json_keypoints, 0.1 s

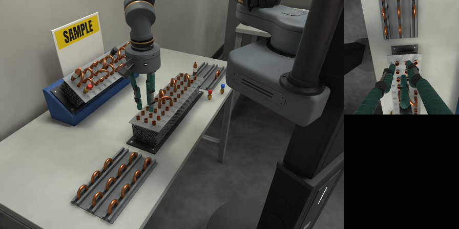R 339 310 174, 0 -1 -100, 44 90 -1, 31. Base. Camera -292 692 678, 64 -49 -60, -61 -79 0
{"arm": {"points": [339.0, 310.4, 293.8, 327.7, 286.9, 173.9, 349.9, 332.4, 173.6]}, "base": [0.0, 0.0, 0.000]}

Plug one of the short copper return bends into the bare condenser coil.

{"arm": {"points": [318.4, 354.1, 269.8, 305.9, 332.5, 149.7, 331.8, 375.8, 149.9]}, "base": [-0.1, -0.1, 0.000]}
